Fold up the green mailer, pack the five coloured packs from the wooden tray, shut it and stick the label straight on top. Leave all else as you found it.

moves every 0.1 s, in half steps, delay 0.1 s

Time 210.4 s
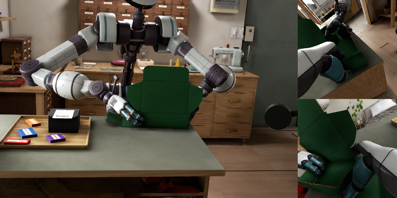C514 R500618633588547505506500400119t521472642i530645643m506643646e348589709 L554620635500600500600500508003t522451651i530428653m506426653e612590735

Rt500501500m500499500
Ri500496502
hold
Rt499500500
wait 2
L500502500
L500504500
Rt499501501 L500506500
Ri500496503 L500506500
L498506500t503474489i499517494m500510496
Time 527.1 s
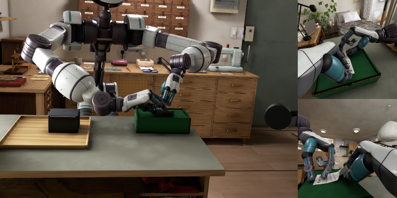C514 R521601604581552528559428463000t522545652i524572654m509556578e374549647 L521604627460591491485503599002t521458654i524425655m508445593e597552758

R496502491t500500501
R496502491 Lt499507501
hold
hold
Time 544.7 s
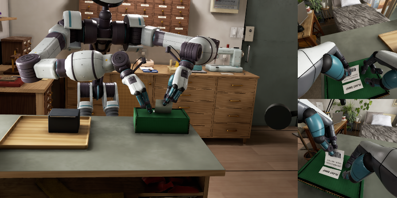C514 R508604617547588506513500401003t522541653i524576655m509554593e365573654 L527594612457589515487477597000t522448652i525434655m509445579e588544737

R502520498 L500500502
L499496506498500500500
Ri500500499 L498494509496500499500
R502520500 L498492511494500499500
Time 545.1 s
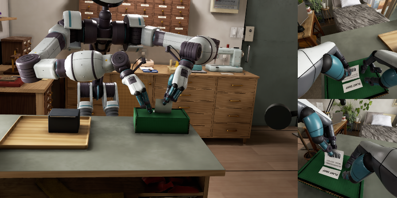C514 R508604617547588506513499401004t522541653i524575655m509554593e365573654 L526593613457589514487479597000t522448652i525434655m509445579e589544738

L498490509
L499488506
Rt499502500i500499500 L500490502498502500500
Rt500507498i501494498m500500497 L502496502t503476489i505527487m500499498
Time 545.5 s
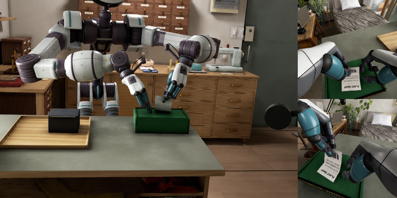C514 R508604617547588506513500401002t523542653i524575654m509554593e364573654 L526591615458590512487481597000t521448652i525435654m509445579e590544741

Rt500512497i502489497m500499496 L502498500498500500500t502483493i503520491m500499497
L502496500t502488496i502515494
Rt499507498i501495499m500500496 L502498500m501500500
Rt497491502i498509503m500501504 Lm500500501
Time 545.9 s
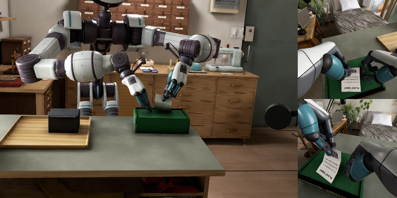C514 R508605617546588506513500401000t524549651i526567652m509553588e364573654 L526589616458590511487482598000t521449652i525435654m509444577e591544742

Rt497489503
Rt496487503 L502502498
Rt497487503i499507502
Rt496486503i498508502
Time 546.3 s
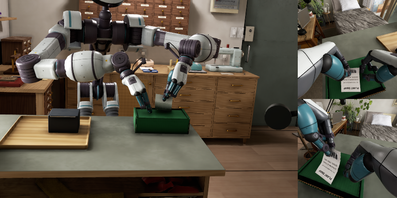C514 R508604617547588506513500401000t523546652i524571654m509554593e365573654 L526590616457590511487482598000t521449653i525435654m509444578e591543742

Rt496486503i499508502
Rt495486503i498509502 L502502498
Rt495486503
Ri499508502
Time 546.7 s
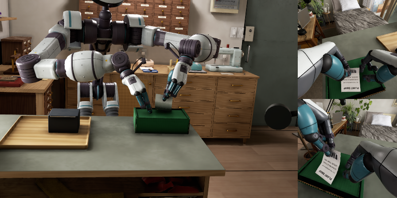C514 R508604617547588506513500401002t523542653i524574655m509554593e365573654 L526589616457590511487482598000t521449653i525435654m509444578e591543742

Rt495487502
L502502498
Rt497497501i500501501
R500510500t498504500i500496500e500496498
R498502500t499506500i501494500e498492498
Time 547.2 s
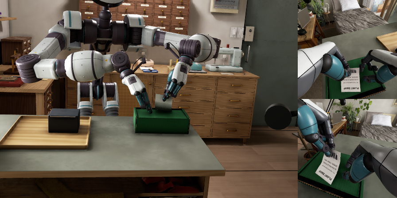C514 R508604617547588506513500401005t523540654i524576655m509554593e364573654 L526590616457590511487482598000t521449653i525435654m509444578e591544742

R497492503500500498500t499507499i501493499e494494499 L501502496502498500500
R491484508501500496500t499508499i501493500 L499502494506496501500
R486482521502500491500t499506500i500495500 L499506494512492499500t504486495i503514494m500500501
R484484530501500487500i500495500 L498506492518488500500
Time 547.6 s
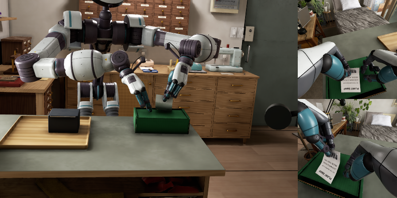C514 R507602618548587506512500401000t522548653i525569656m509554593e362572654 L526590615457589513485479597000t521449653i525435654m509444578e590543739

R484492530501500487500t500505498i501492498m500500499 L499512488522484499500
R487494523502500489500t502516494i503482494m500500497 L499516486527482500500
R495498513t501509497i501492497m500499496 L499520484529482500500t503485495i502516494
Rt503526490i504476490m500500496 L499520486526484498500t503482493i502520492
